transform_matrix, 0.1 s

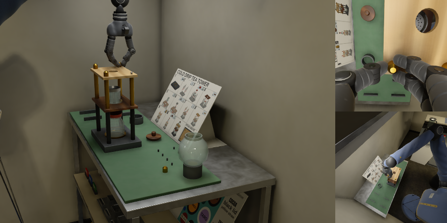R 690 29 342, -3 0 -100, -99 -17 3, 7, tips 0 -16 177, 15 12 178, -15 13 177. Base. Camera 482 -1605 643, 24 92 -31, 97 -25 1
matrix: 0.166 -0.985 -0.033 0.690 -0.986 -0.167 -0.002 0.029 -0.004 0.033 -0.999 0.342; gripper: 0.007; thumb: 0.000 -0.016 0.177; index: 0.015 0.012 0.178; middle: -0.015 0.013 0.177
base: 0.000 0.000 0.000

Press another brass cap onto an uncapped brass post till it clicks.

matrix: 0.167 -0.985 -0.032 0.689 -0.986 -0.167 -0.002 0.029 -0.004 0.032 -0.999 0.342; gripper: 0.011; thumb: 0.000 -0.019 0.177; index: 0.015 0.015 0.178; middle: -0.015 0.016 0.177
